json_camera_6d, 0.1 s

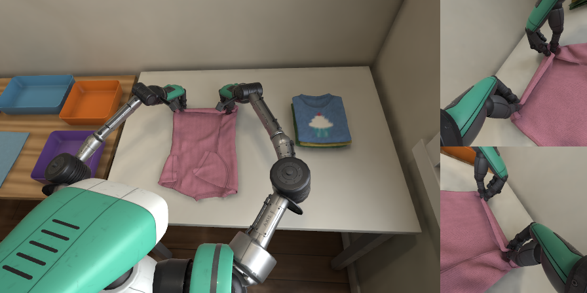R 30 -152 1090, 3 47 88, -54 -74 41, 1, tips 16 39 125, 23 53 126, 4 55 125, -13 48 121, -28 49 109. L -149 -154 1108, 14 46 88, -54 78 -32, 0, tips 14 -41 125, 21 -52 126, 3 -49 125, -13 -47 122, -28 -49 110. Base. Camera 1642, -9 -54 -84
{"right": {"position": [0.030, -0.152, 1.090], "rotation": [-0.841, 0.490, -0.230, -0.540, -0.736, 0.407], "gripper": 0.001, "thumb": [0.016, 0.039, 0.125], "index": [0.023, 0.053, 0.126], "middle": [0.004, 0.055, 0.125], "ring": [-0.013, 0.048, 0.121], "little": [-0.028, 0.049, 0.109]}, "left": {"position": [-0.149, -0.154, 1.108], "rotation": [0.827, 0.433, -0.358, -0.544, 0.777, -0.318], "gripper": 0.000, "thumb": [0.014, -0.041, 0.125], "index": [0.021, -0.052, 0.126], "middle": [0.003, -0.049, 0.125], "ring": [-0.013, -0.047, 0.122], "little": [-0.028, -0.049, 0.110]}, "base": [0.000, 0.000, 0.000]}

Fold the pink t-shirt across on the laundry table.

{"right": {"position": [0.030, -0.152, 1.090], "rotation": [-0.841, 0.490, -0.230, -0.540, -0.736, 0.407], "gripper": 0.000, "thumb": [0.019, 0.071, 0.109], "index": [0.019, 0.034, 0.118], "middle": [0.005, 0.047, 0.121], "ring": [-0.013, 0.047, 0.121], "little": [-0.028, 0.050, 0.109]}, "left": {"position": [-0.150, -0.155, 1.109], "rotation": [0.828, 0.433, -0.357, -0.544, 0.777, -0.319], "gripper": 0.000, "thumb": [0.018, -0.073, 0.109], "index": [0.019, -0.031, 0.117], "middle": [0.005, -0.041, 0.121], "ring": [-0.013, -0.048, 0.122], "little": [-0.028, -0.050, 0.110]}, "base": [0.000, 0.000, 0.000]}
